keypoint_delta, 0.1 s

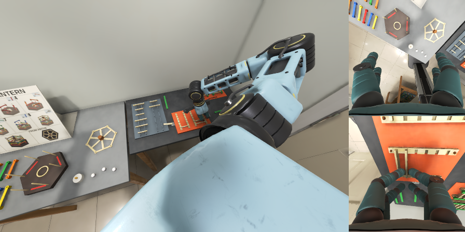R 170 582 380, 33 94 -2, -26 11 96, 6, tips 19 -11 131, 19 11 131, -19 11 131, -19 -11 131. L -520 250 77, 0 100 0, 69 0 73, 112, tips 19 66 131, 19 -66 131, -19 -66 131, -19 66 131. Base. Head -47 57. Camera 1430, 0 84 55, 100 0 0

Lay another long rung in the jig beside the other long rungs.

R456472515496502508499500500t500500500i500500500m500499500r500500500 L500500500500500499500500499 B500500500 E500500
